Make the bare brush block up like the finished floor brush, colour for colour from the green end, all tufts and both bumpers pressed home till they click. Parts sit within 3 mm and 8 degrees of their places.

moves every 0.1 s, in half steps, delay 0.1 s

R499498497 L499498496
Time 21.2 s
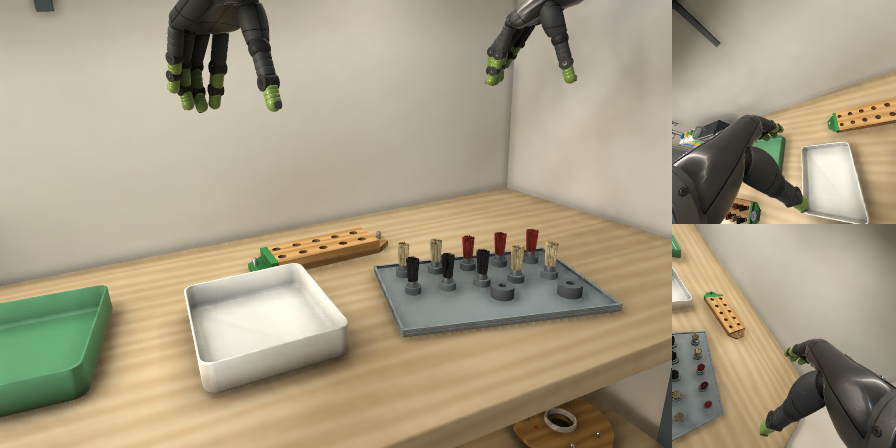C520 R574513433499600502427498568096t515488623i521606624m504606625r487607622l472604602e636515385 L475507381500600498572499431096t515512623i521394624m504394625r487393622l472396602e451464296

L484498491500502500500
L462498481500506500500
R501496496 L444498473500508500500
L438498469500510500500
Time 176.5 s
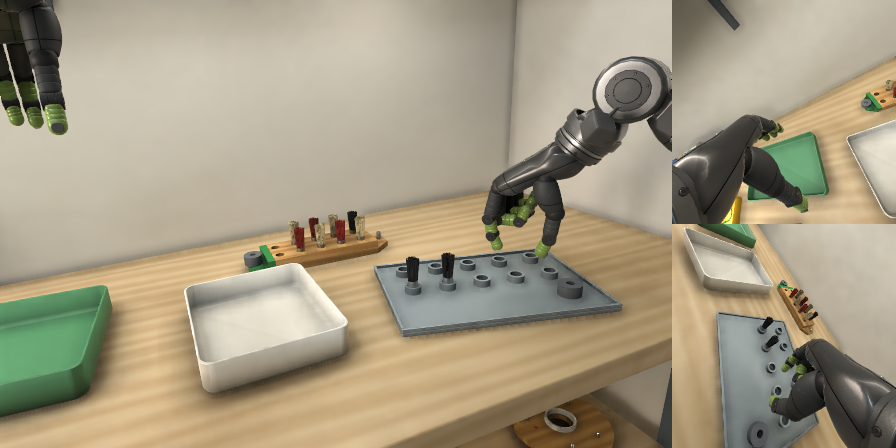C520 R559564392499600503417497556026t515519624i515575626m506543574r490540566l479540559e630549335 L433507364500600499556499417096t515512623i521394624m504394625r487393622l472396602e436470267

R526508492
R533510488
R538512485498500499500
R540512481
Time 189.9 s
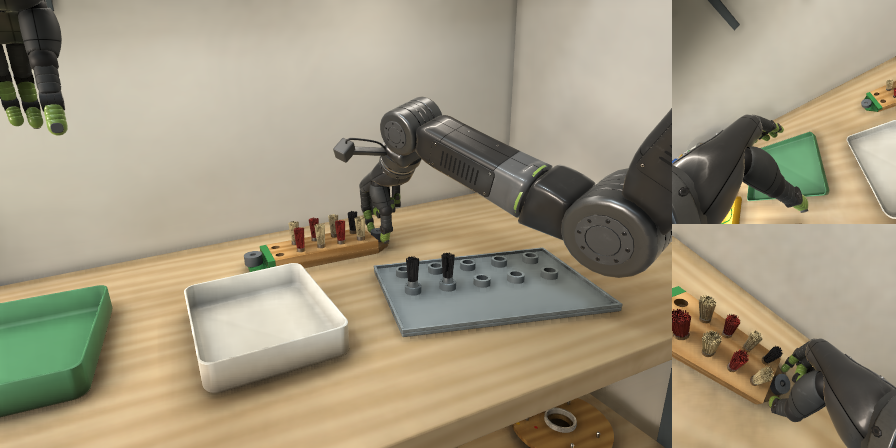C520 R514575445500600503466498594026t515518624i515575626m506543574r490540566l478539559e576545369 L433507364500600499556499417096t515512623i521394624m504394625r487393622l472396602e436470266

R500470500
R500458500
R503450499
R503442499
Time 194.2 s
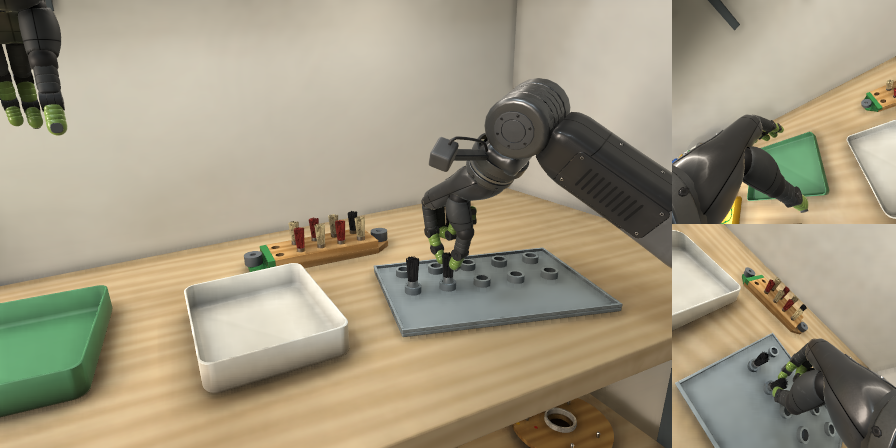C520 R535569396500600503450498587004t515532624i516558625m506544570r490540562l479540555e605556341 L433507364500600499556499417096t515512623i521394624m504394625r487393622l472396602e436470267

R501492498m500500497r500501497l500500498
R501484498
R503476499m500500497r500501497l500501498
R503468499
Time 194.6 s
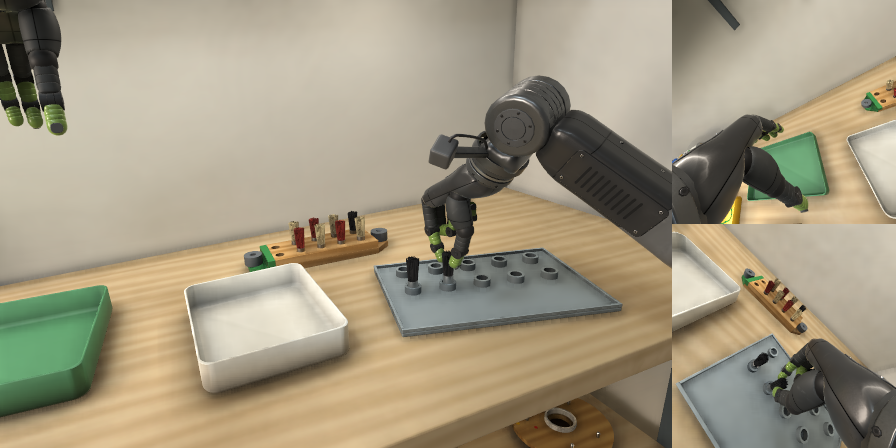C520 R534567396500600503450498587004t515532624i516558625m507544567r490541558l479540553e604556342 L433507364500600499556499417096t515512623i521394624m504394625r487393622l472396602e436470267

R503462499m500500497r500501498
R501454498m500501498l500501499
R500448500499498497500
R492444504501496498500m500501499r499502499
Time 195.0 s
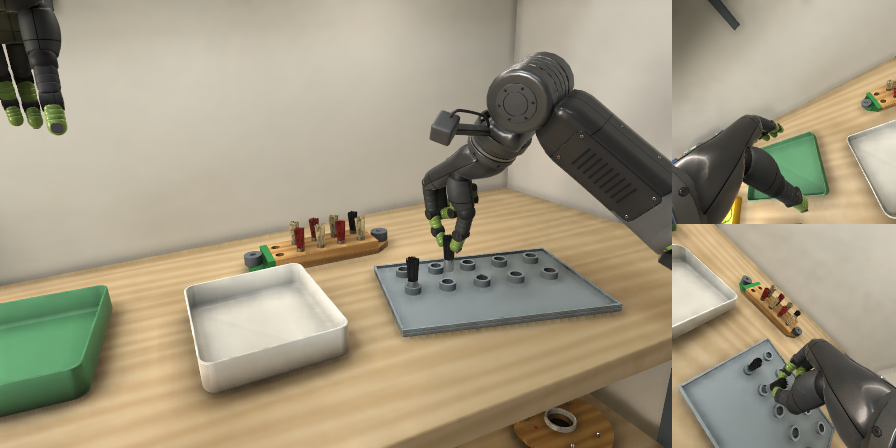C520 R535560396500600503450497587004t515532624i516557625m507545564r490542556l478541551e600556346 L433507364500600499556499417096t515512623i521394624m504394625r487393622l472396602e436470267

R484444510500492500500
R465456518500488500500
R451468528500484500500
R438484535498482499500
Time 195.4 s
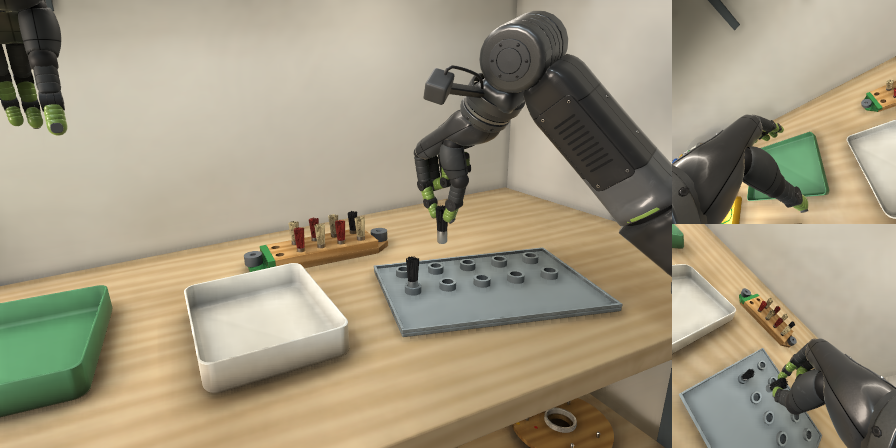C520 R530550398500600503445498584005t515532624i516557625m507545563r490543556l478542551e592553356 L433507364500600499556499417096t515512623i521394624m504394625r487393622l472396602e436470267

R433492539500480500500
R428498542499478502500
R423500542501478503500
R423500544499478502500
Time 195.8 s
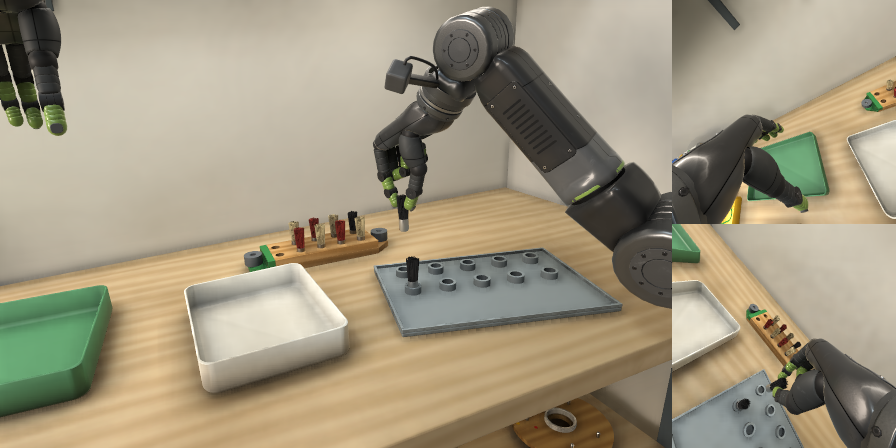C520 R517549406500600502434499575005t515532624i516557625m507545563r490543556l478542551e583549364 L433507364500600499556499417096t515512623i521394624m504394625r487393622l472396602e436470267

R421500544502478501500
R421500542502478501500
R421500542501478503500
R423498542499478502500
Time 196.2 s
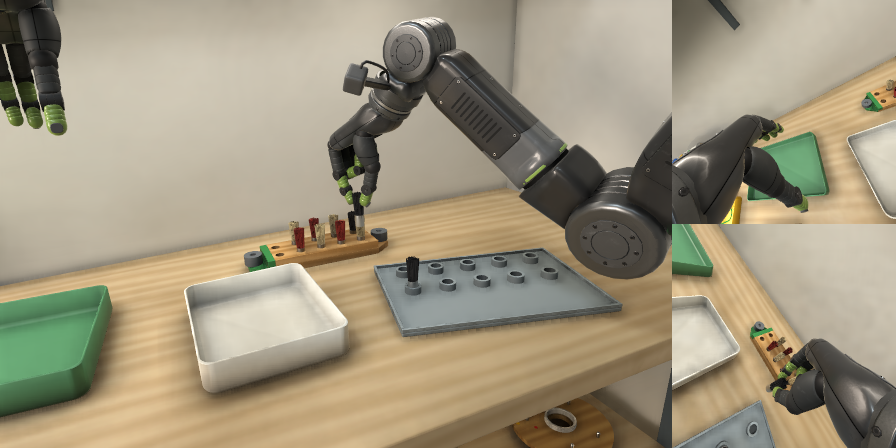C520 R502550415500600502424499565005t515532624i516557625m507545563r490543556l478542551e573543372 L433507364500600499556499417096t515512623i521394624m504394625r487393622l472396602e436470266

R427500544499478502500t503520493
R429500542501480503500
R430500540501480503500
R431498537501480503500e463448536
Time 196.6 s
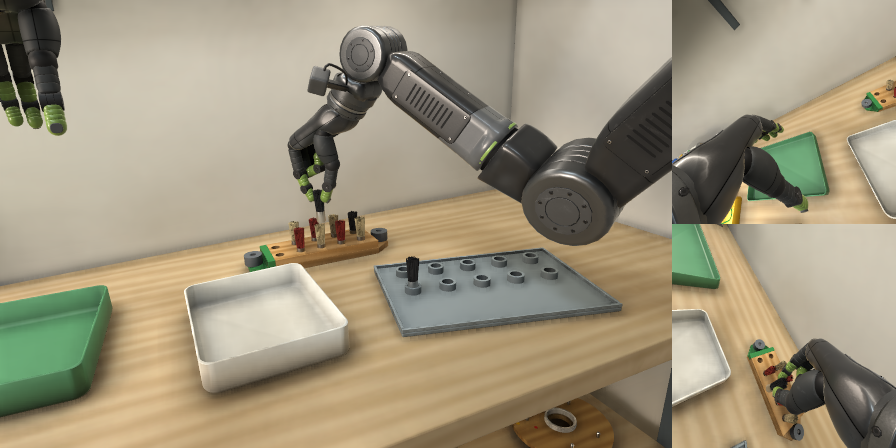C520 R488550424500600501415499553004t515532624i516558625m507545563r490543556l478542551e563535378 L433507364500600499556499417096t515512623i521394624m504394625r487393622l472396602e436470266

R434498535501482503500
R441504531502486501500e465448529
R447512527502490501500e468454521
R463526522e484468518
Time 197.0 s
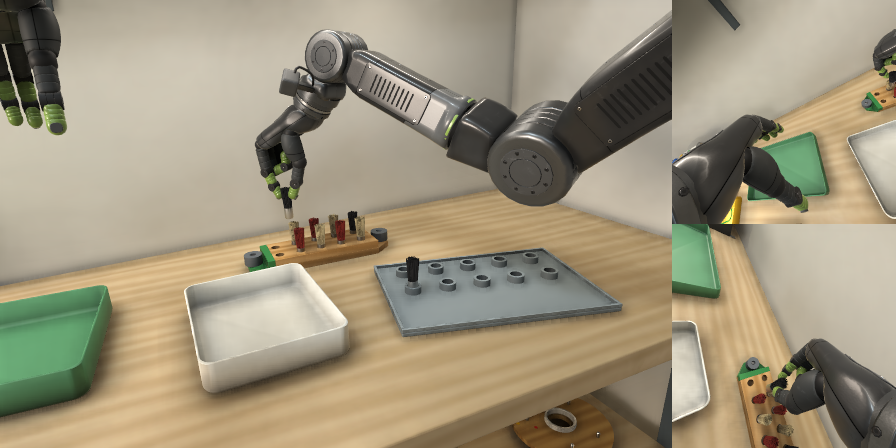C520 R475551430500600501410499543004t515532624i516558625m507545563r490543556l478542551e556525384 L433507364500600499556499417096t515512623i521394624m504394625r487393622l472396602e436470266

R476536515
R490542505
R496538501
R501532498
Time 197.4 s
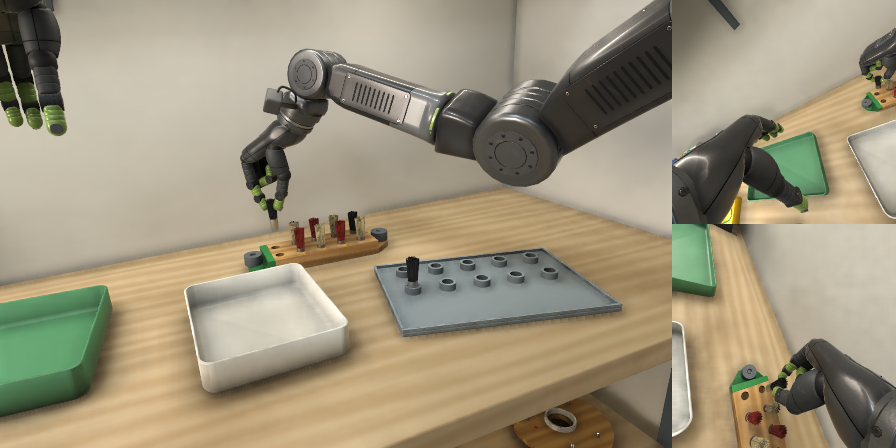C520 R471557433500600502409499542004t515532624i516558625m507545563r490543556l478542551e555523384 L433507364500600499556499417096t515512623i521394624m504394625r487393622l472396602e436470266

R500524500
R502516501
R502510501
R503504499
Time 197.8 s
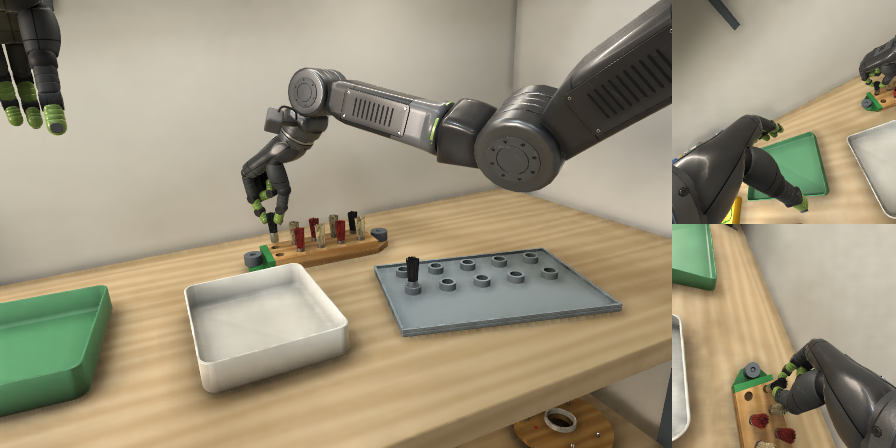C520 R470562434499600502409498542004t515532624i516558625m507545563r490543556l478542551e555524384 L433507364500600499556499417096t515512623i521394624m504394625r487393622l472396602e436470266

hold
hold
R503498499t504519493
hold
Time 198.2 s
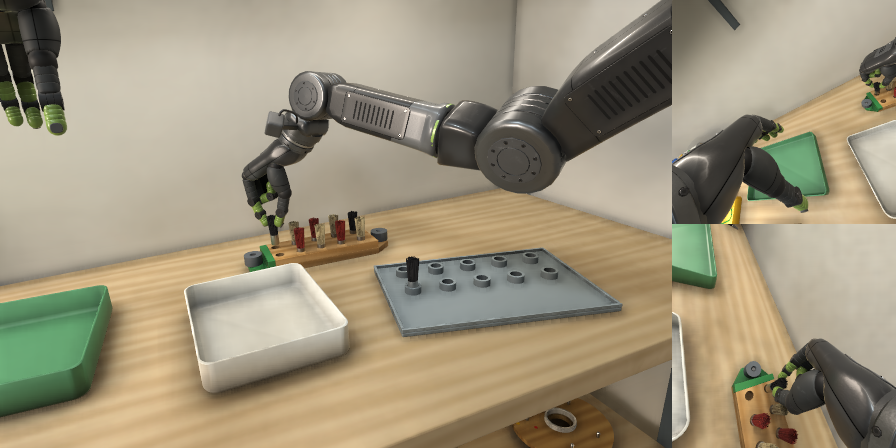C520 R471563434499600502409498542004t515532624i516558625m507545563r490543556l478542551e555524383 L433507364500600499556499417096t515512623i521394624m504394625r487393622l472396602e436470266

hold
hold
R501496498
R498496499
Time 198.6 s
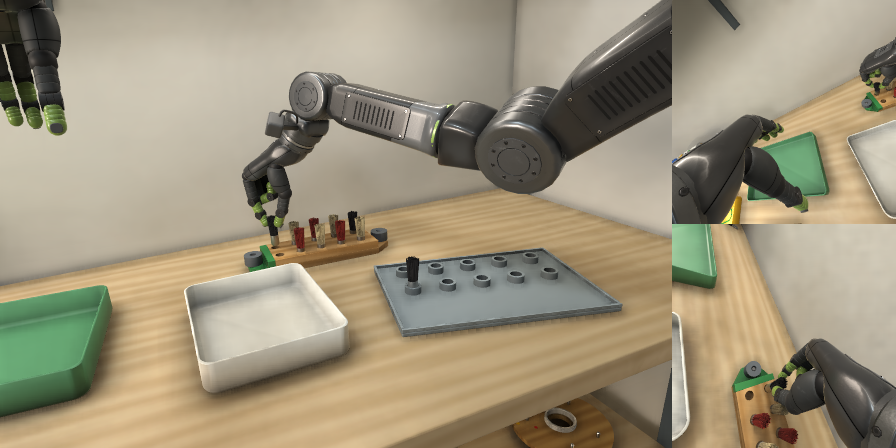C520 R471563434499600502409498542004t516532624i516558626m507545563r490543556l478542551e555524383 L433507364500600499556499417096t515512623i521394624m504394625r487393622l472396602e436470266

R498498499
R498500499
R501504498
R501506498
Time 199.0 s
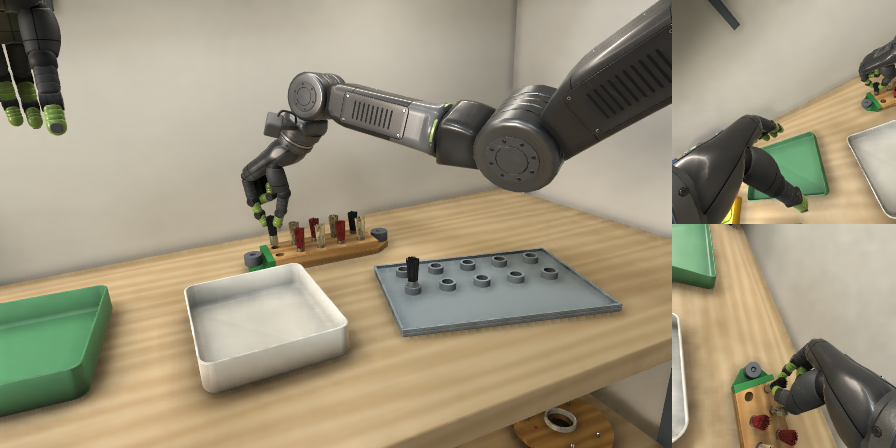C520 R470563434499600502409498542004t516532624i516558626m507545563r490543556l478542551e554524383 L433507364500600499556499417096t515512623i521394624m504394625r487393622l472396602e436470266

R501508498
R501506498
R503506497
R503508497
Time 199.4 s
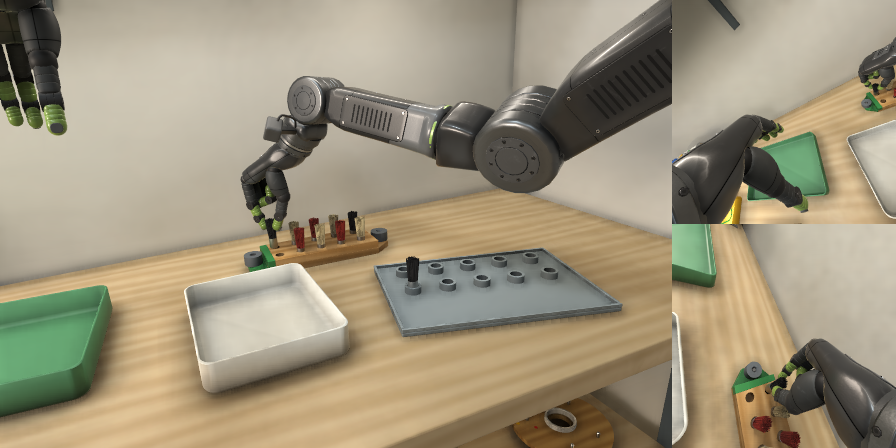C520 R470564434499600502409498542004t516533624i516558625m507545563r490543556l478542551e554524383 L433507364500600499556499417096t515512623i521394624m504394625r487393622l472396602e436470266

R503512497
R503516499
R503498499500500500500
hold
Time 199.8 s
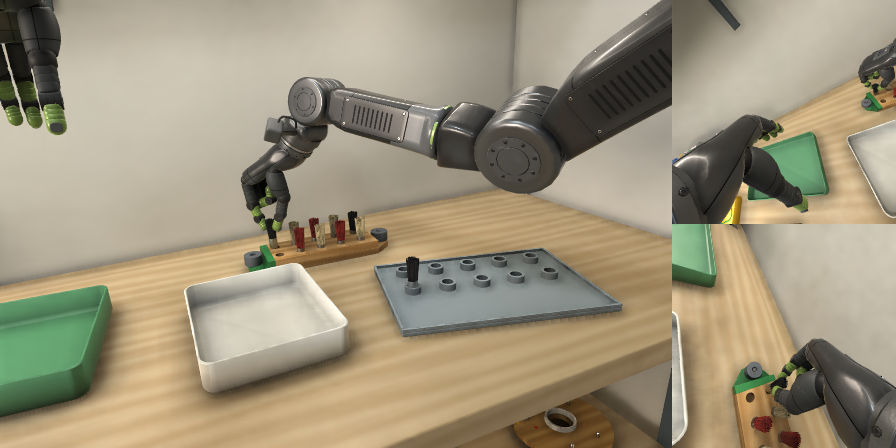C520 R470565434499600503409498542004t516532624i516557625m507545563r490543556l478542551e554524383 L433507364500600499556499417096t515512623i521394624m504394625r487393622l472396602e436470266

hold
Rt501519494
hold
hold
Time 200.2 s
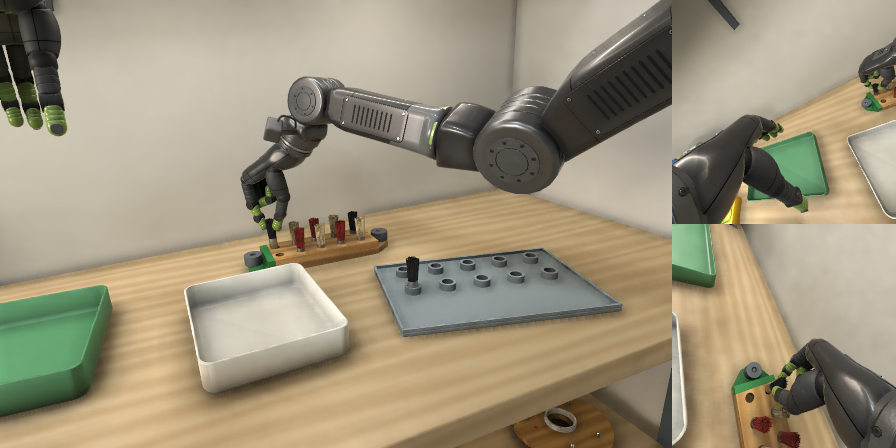C520 R470564434499600502409498542004t516532624i516557625m507545563r490543556l478542551e555524383 L433507364500600499556499417096t515512623i521394624m504394625r487393622l472396602e436470266

hold
R503498499
R502496501
R504496501
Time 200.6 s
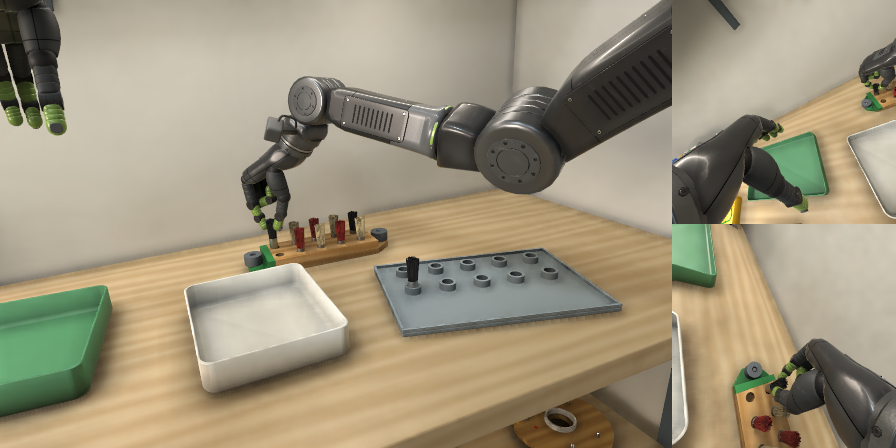C520 R470564434499600502409498542005t515532624i516557625m507545563r490543556l478542551e555524383 L433507364500600499556499417096t515512623i521394624m504394625r487393622l472396602e436470266

R506496500
R504500499
R503502499
R501504498
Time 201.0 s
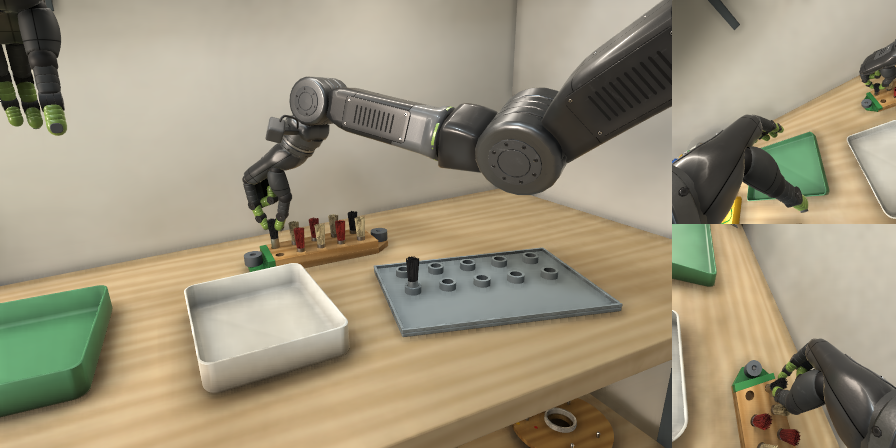C520 R470565434499600502409498542005t515532624i516557625m507545563r490543556l478542551e555525383 L433507364500600499556499417096t515512623i521394624m504394625r487393622l472396602e436470266

R501504498
R501506498
R503504499
R503504499
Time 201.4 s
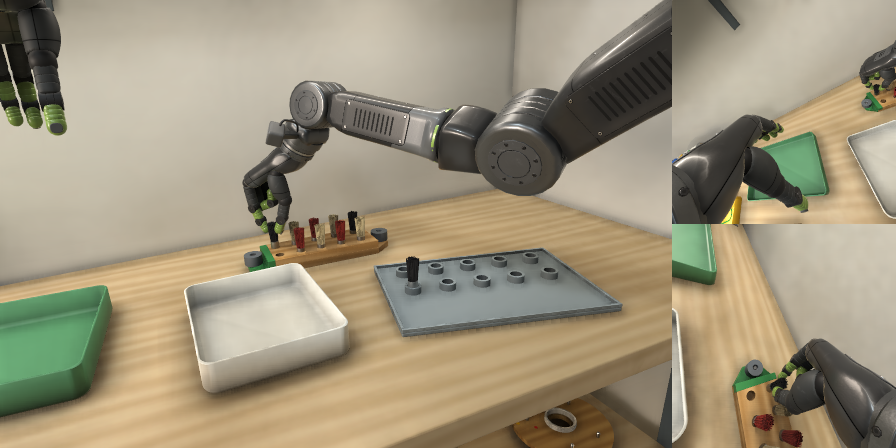C520 R470566434499600502409498542005t515532624i516557625m507545563r490543556l478542551e555525383 L433507364500600499556499417096t515512623i521394624m504394625r487393622l472396602e436470266

R503504499
R503504499
R501504498t503519493
hold
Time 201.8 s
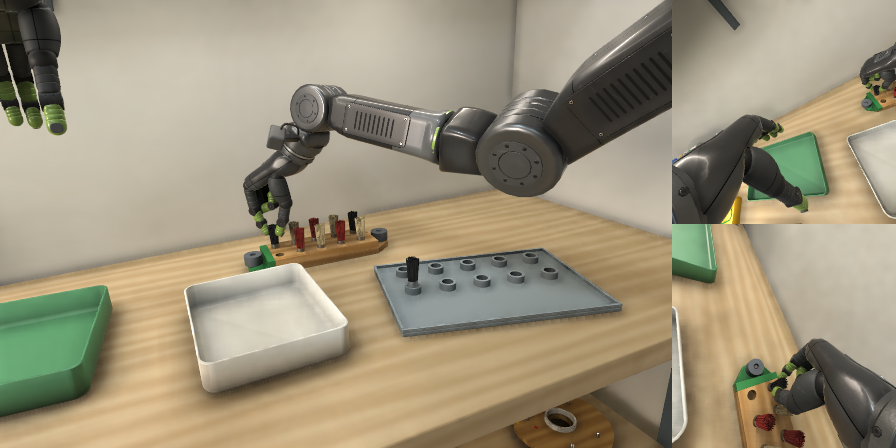C520 R470567434499600503409498542004t515532624i516557625m507545563r490543556l478542551e555525383 L433507364500600499556499417096t515512623i521394624m504394625r487393622l472396602e436470266

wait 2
R502498501
R502496501
R502494501
hold
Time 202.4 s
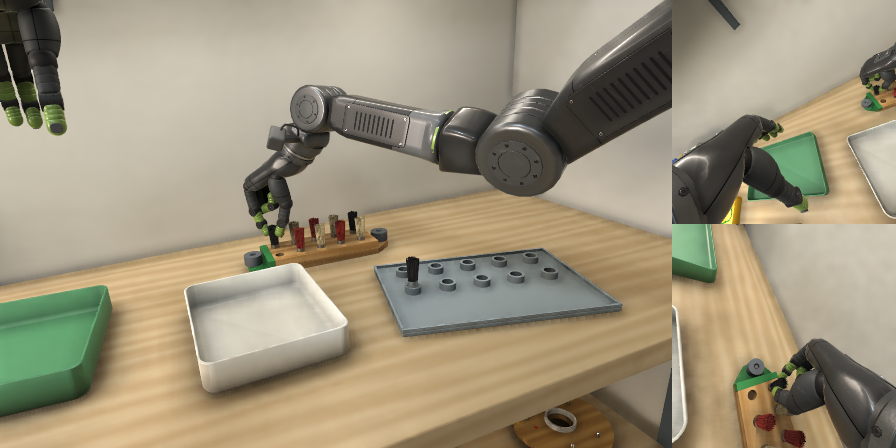C520 R470567434499600502409498542005t516532624i516557625m507545563r490543556l478542551e555525383 L433507364500600499556499417096t515512623i521394624m504394625r487393622l472396602e436470266

hold
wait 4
R501496496
R501500496t502515495i502487495
Rt501505499i501495499
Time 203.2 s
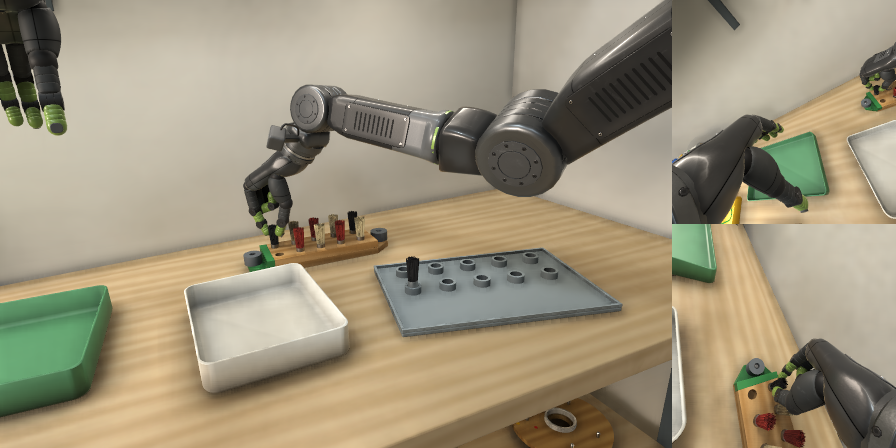C520 R470567434499600503409498542005t516532624i516557625m507545563r490543556l478542551e555525383 L433507364500600499556499417096t515512623i521394624m504394625r487393622l472396602e436470266

Rt500499500i500501500
R503500499498500499500t500499500i500501500
Rt500498500i500502500
Rt500498500
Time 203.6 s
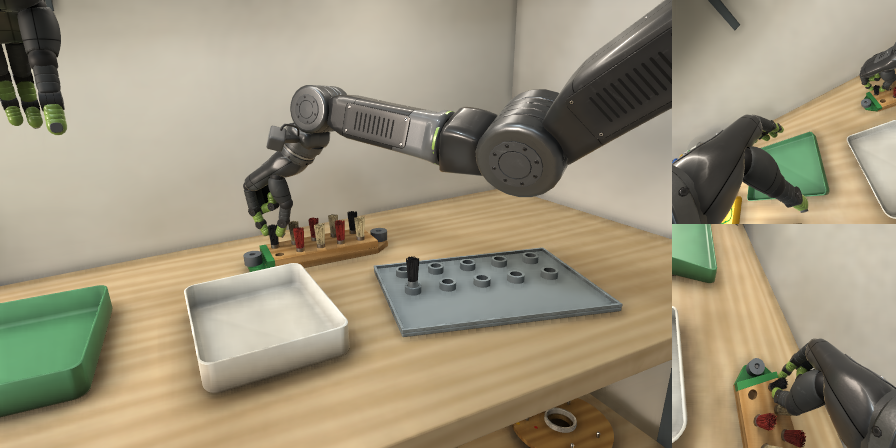C520 R470568434499600502409498542008t515530624i516560626m507545563r490543556l478542551e555525383 L433507364500600499556499417096t515512623i521394624m504394625r487393622l472396602e436470266

Rt500494500i499507500m500500502r500499501l500499501
Ri499508499m500501504r500499502l500500503
Rt500498500m500499505r500498506l500499503
Rm500498507r500499504l501498506
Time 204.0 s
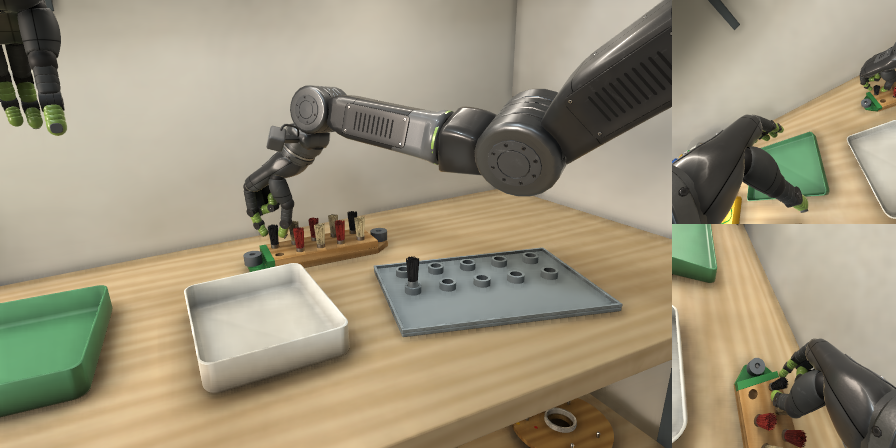C520 R470568434499600502409498542017t515525624i515566625m507546566r490542557l478541553e555525383 L433507364500600499556499417096t515512623i521394624m504394625r487393622l472396602e436470266

Ri500501500r500499506
Rm500499504r500499505l500500503
Rl500500502
Rm499500502
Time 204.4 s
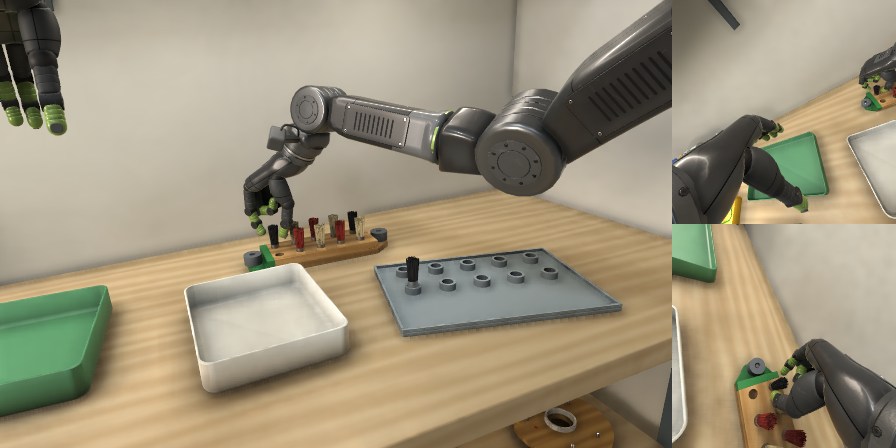C520 R470568434499600502409498542015t515526624i515568625m507543572r490540565l478540558e555525383 L433507364500600499556499417096t515512623i521394624m504394625r487393622l472396602e436470266

hold
Rl501500501
R501494498
R501490498
R501484498
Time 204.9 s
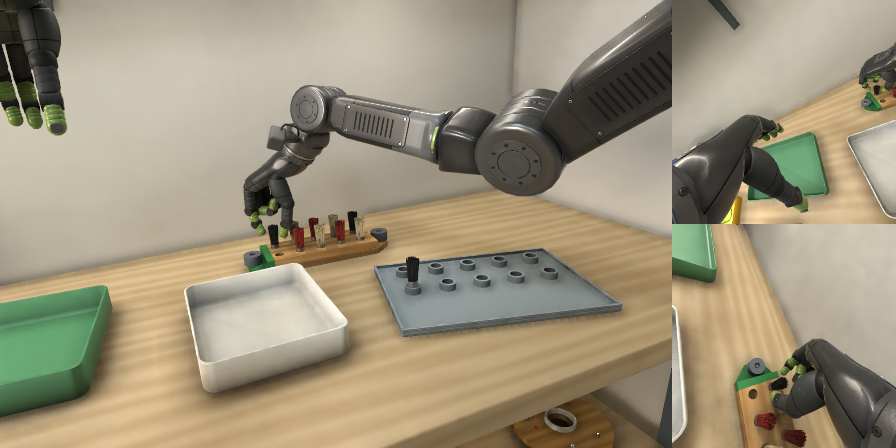C520 R470567434499600502409498542015t515526624i515569625m506543574r490540566l479539560e555525383 L433507364500600499556499417096t515512623i521394624m504394625r487393622l472396602e436470266

R503478497
R503468499
R503460499
R508454494
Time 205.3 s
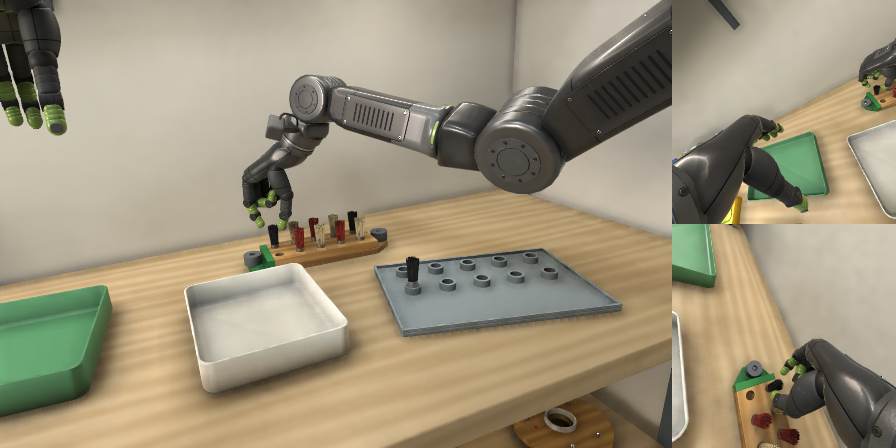C520 R470562434499600502409498542015t515526624i515569625m506543574r490540566l479539560e555524384 L433507364500600499556499417096t515512623i521394624m504394625r487393622l472396602e436470266

R521454486
R538464474500502500500
R550480464500508500500
R561492455500514500500
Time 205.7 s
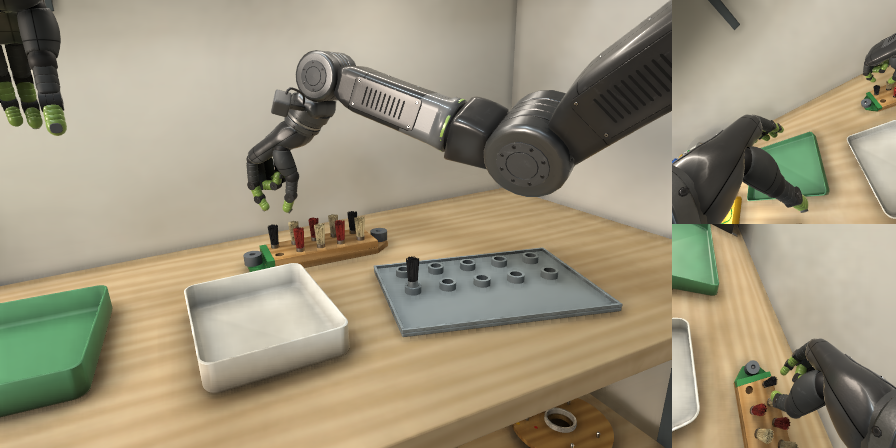C520 R476555430499600502410498544015t515526624i515569625m506543574r490540566l479539560e560528384 L433507364500600499556499417096t515512623i521394624m504394625r487393622l472396602e436470266

R569496449500520500500
R572494446498524499500
R573496444498528499500
R573498444498530499500
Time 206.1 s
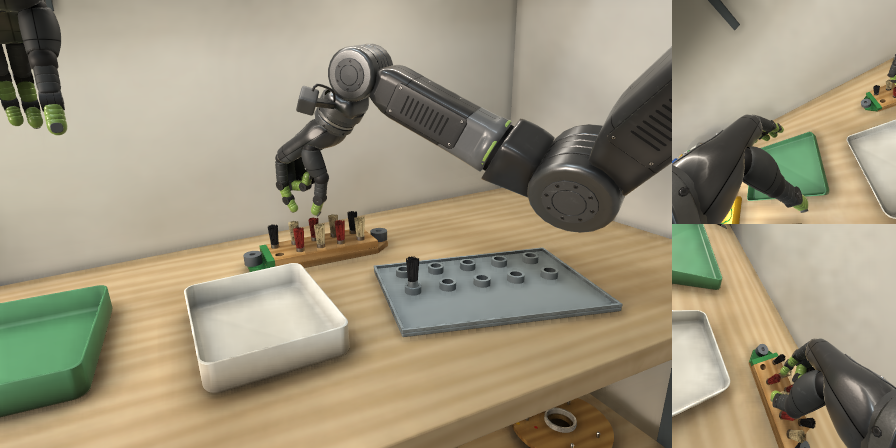C520 R489554420498600502418497557015t515526624i515569625m506543574r490540566l479539560e572538378 L433507364500600499556499417096t515512623i521394624m504394625r487393622l472396602e436470266

R574500442501530498500
R576500441499528497500
R576500443498528499500
R575500444498528499500
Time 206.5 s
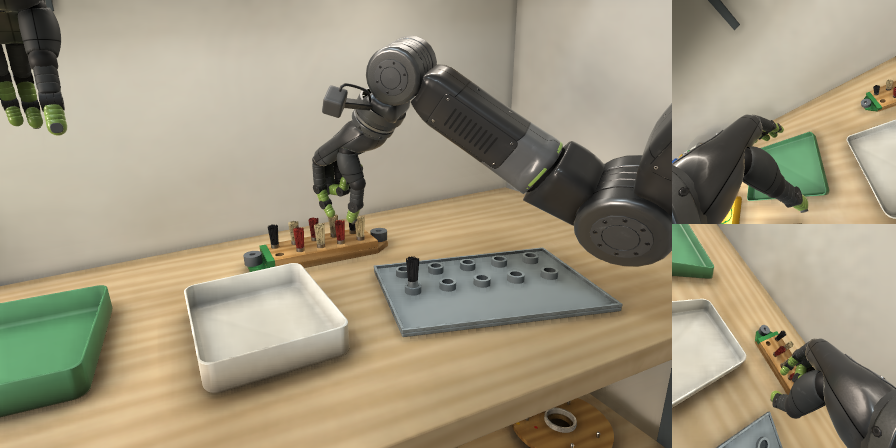C520 R503555409499600503431497572015t515526624i515569625m506543574r490540566l479539560e583546371 L433507364500600499556499417096t515512623i521394624m504394625r487393622l472396602e436470266

R572498446500528500500
R569500449501526498500
R565502450499526497500
R556514457499520497500
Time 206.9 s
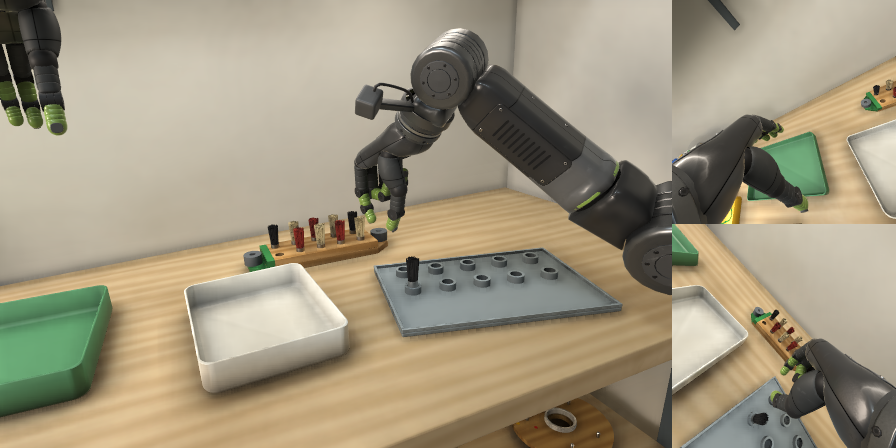C520 R516555399499600503445497583015t515526624i515569625m506543574r490540566l479539560e591550363 L433507364500600499556499417096t515512623i521394624m504394625r487393622l472396602e436470266

R544528468498512499500
R530544480
R514548490500502500500
R506544496
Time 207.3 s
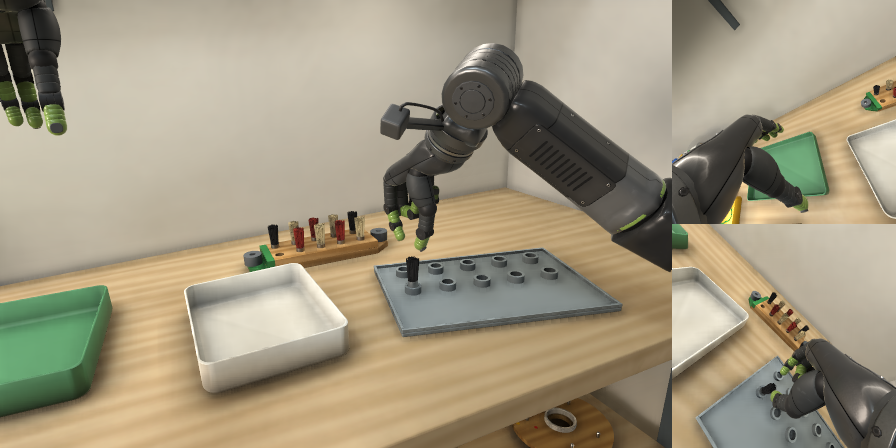C520 R522562395499600503450498586015t515526624i515569625m506543574r490540566l479539560e599553356 L433507364500600499556499417096t515512623i521394624m504394625r487393622l472396602e436470267

R503536499
R501526498
R501518498
R501510498
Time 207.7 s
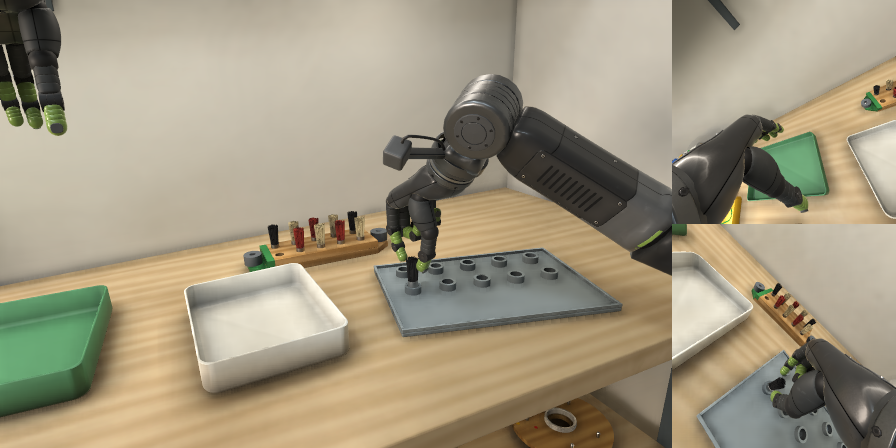C520 R522568394500600503450497586015t515526624i515569625m506543574r490540566l479539560e601554354 L433507364500600499556499417096t515512623i521394624m504394625r487393622l472396602e436470267

hold
hold
hold
Rt500504500i500497500
hold
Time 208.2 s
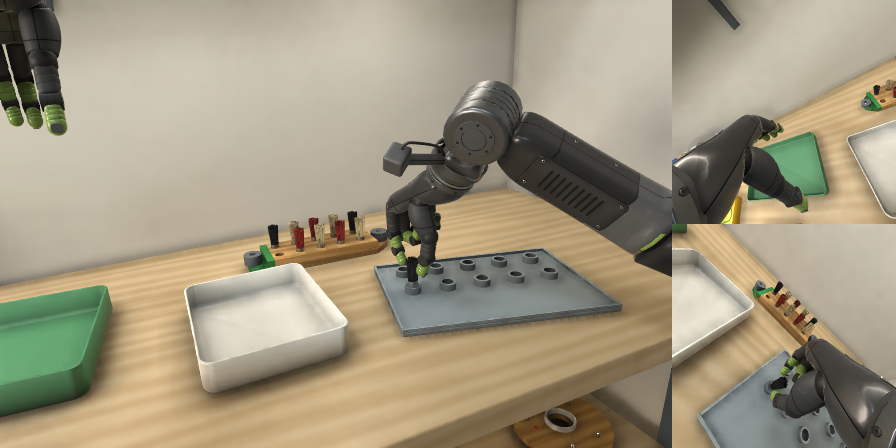C520 R522569394500600503450497586014t515527624i515568625m506543574r490540566l479539560e602554353 L433507364500600499556499417096t515512623i521394624m504394625r487393622l472396602e436470267

Rt500504500i500496500
Rt500503500i500496500
Rt500503500i500496500
Rt500503500i500496500
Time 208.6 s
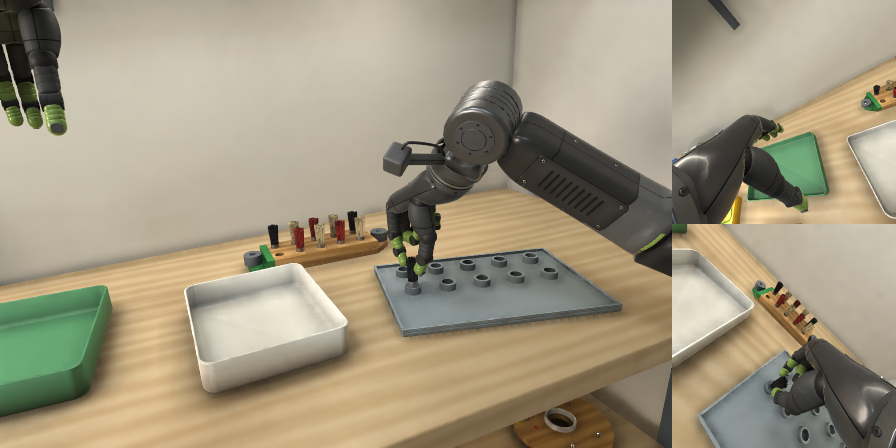C520 R522569394500600503450497586007t516531624i516564625m506543574r490540566l479539560e602554353 L433507364500600499556499417096t515512623i521394624m504394625r487393622l472396602e436470267

Rt499503500i500496500
Rt499503500i500496500
Rt500502499i500497499
Rt501509497i501491497m500500498r500500498l500500498
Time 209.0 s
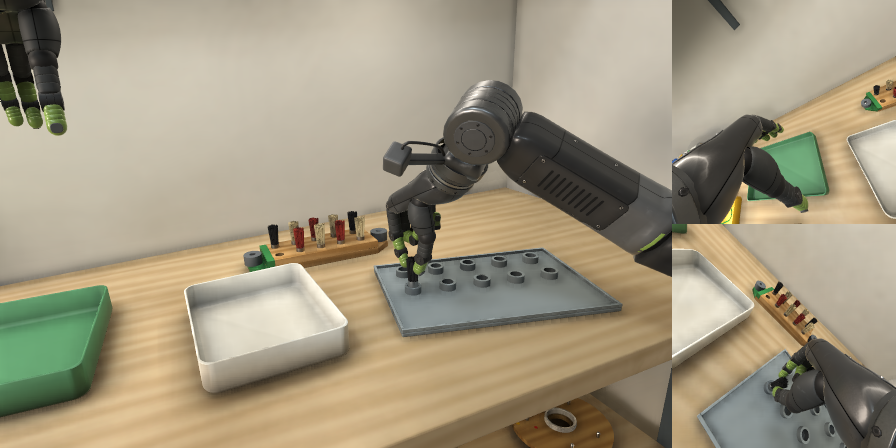C520 R522569394500600503450497586005t515533624i515561626m506543574r490540566l479539560e602554353 L433507364500600499556499417096t515512623i521394624m504394625r487393622l472396602e436470267

Rt502515495i502485495m500500497r500500497
Rt502517494i503484494l501500497
Rt502517494i503484494m500500497r500500497
Rt502517494i503484494m500500497r500500497l501501498
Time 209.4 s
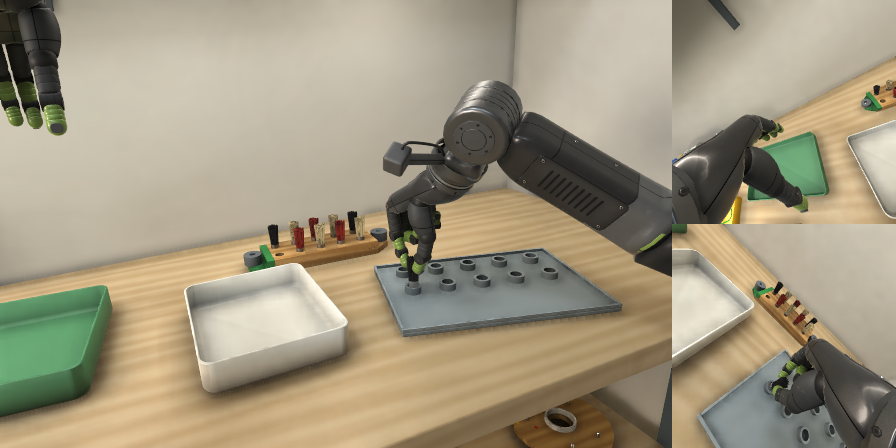C520 R522569394500600503450497586003t515534624i516559625m506543571r490540563l479539557e602554353 L433507364500600499556499417096t515512623i521394624m504394625r487393622l472396602e436470267

R500494500m500500497l500500498
R500490500t501511497i501490497m500500497r500500497l500500498
R501480498t501508498i500493498m500500497l500500498
R503472499m500500497r500501497l500501498
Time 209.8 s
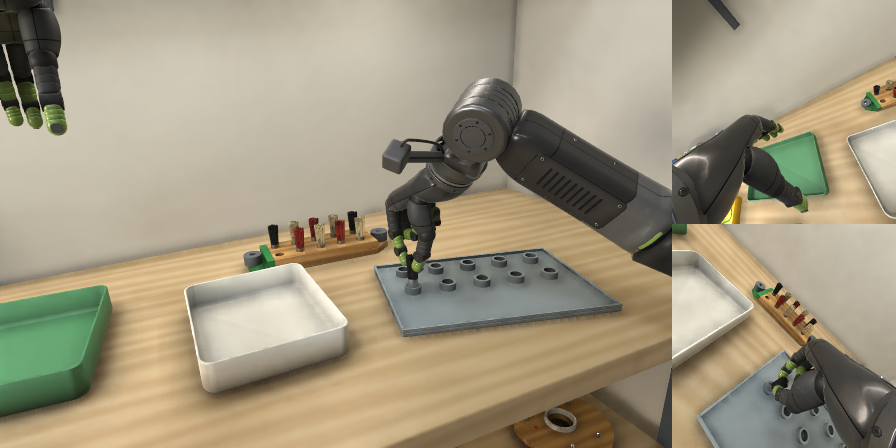C520 R522567395500600503450498586003t515534624i516560625m506544567r490540559l479540554e601554354 L433507364500600499556499417096t515512623i521394624m504394625r487393622l472396602e436470267

R501462498m500500497l500501498
R500456500r500501498l500501498
R498446499500498500500m500501498r500501499
R497440501500494500500
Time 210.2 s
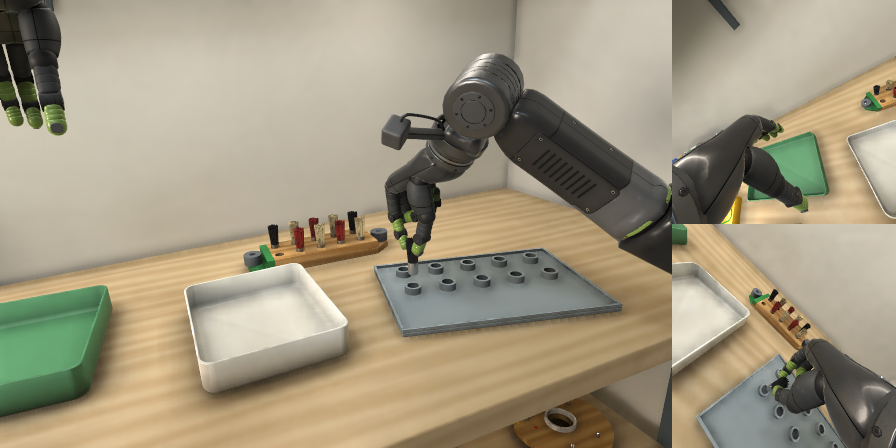C520 R522559395500600503450497586004t515534624i516560625m506544564r490541557l478541552e597553357 L433507364500600499556499417096t515512623i521394624m504394625r487393622l472396602e436470267

R485440508500488500500
R470448520499482497500r500501499l500501499
R452462533498478499500
R436478540500476500500
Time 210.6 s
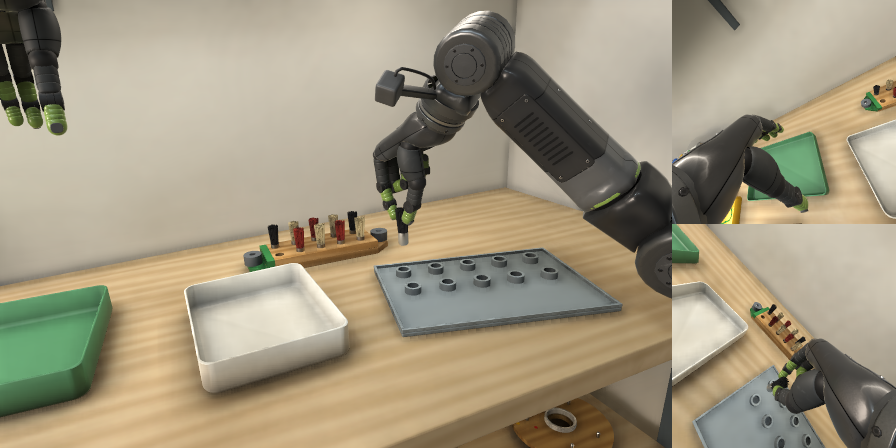C520 R517550398500600502441498580004t515534624i516560625m506545563r490542556l478542551e589549366 L433507364500600499556499417096t515512623i521394624m504394625r487393622l472396602e436470267

R428492542500476500500
R426498541502474501500t502510497i502490497r499501500
R425500543501474503500t502512497i502488496
R424500545501474503500t502514496i502486495
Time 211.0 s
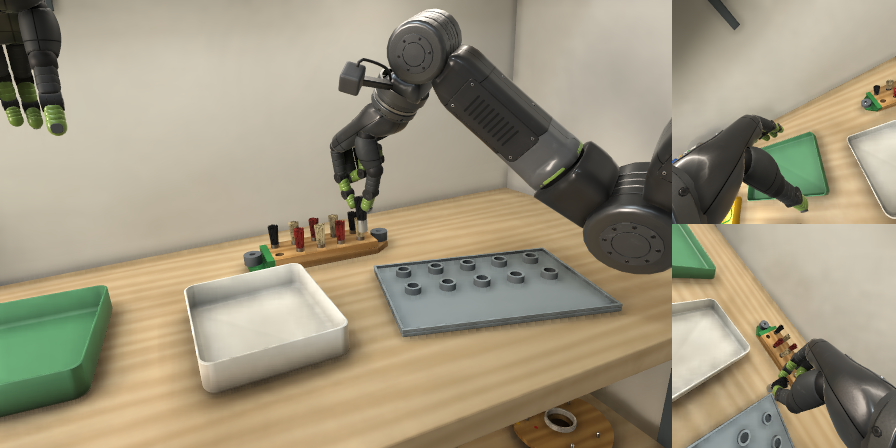C520 R503549407500600502428498569004t516534624i516560625m506545563r490543556l478542551e580544372 L433507364500600499556499417096t515512623i521394624m504394625r487393622l472396602e436470266

R422498546499474502500t502516495i503484494
R422498546499474502500t502517494i503483493
R424500545501474503500t502518493i503482492
R428502542502476501500i502482493
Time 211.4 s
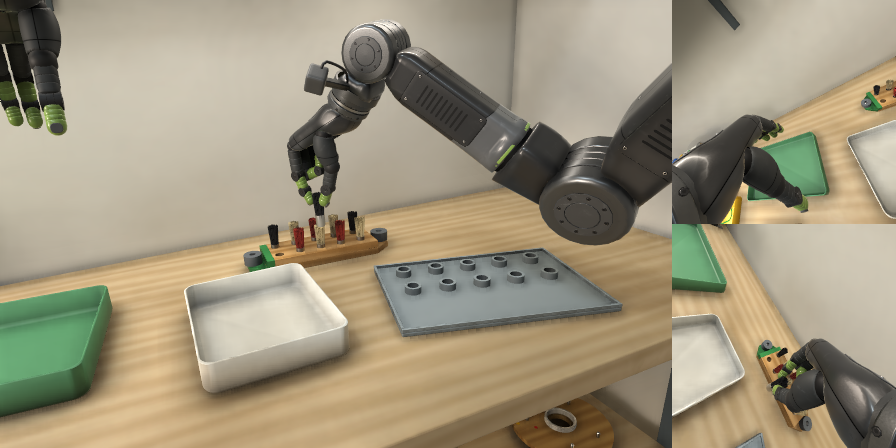C520 R488549416499600501417499556003t516535624i516559625m506545563r489543556l478542551e569537379 L433507364500600499556499417096t515512623i521394624m504394625r487393622l472396602e436470266

R433502539502478501500
R437506538501480503500
R450520532501484503500
R460536525
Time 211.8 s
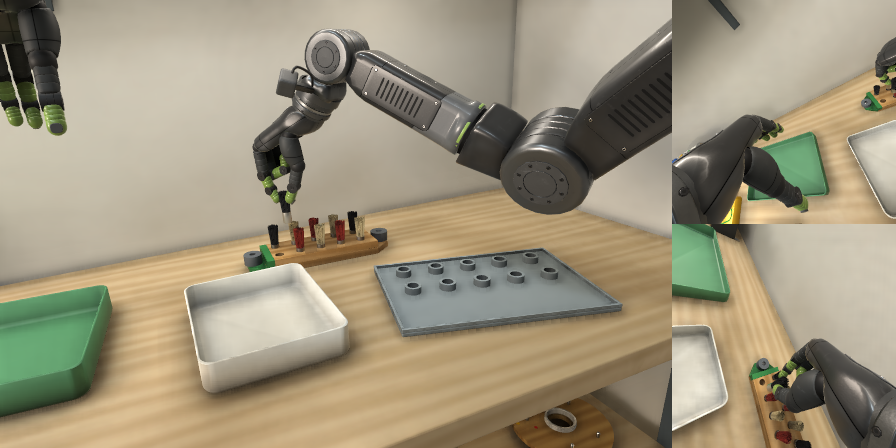C520 R476551424499600502410498544002t516535624i516560625m506545563r489543556l478542551e560529382 L433507364500600499556499417096t515512623i521394624m504394625r487393622l472396602e436470266

R477544513
R490544505
R501538498
R503532497t501511497i502487496
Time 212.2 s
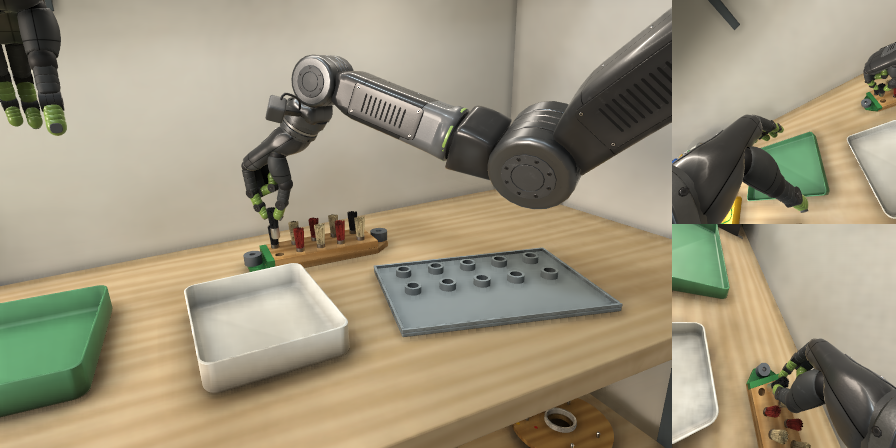C520 R473559426499600502410498543002t516535624i516560625m506545563r489543556l478542551e559529381 L433507364500600499556499417096t515512623i521394624m504394625r487393622l472396602e436470266

R503520497t500506498i501492497
R503512499
hold
R503500499i501493498
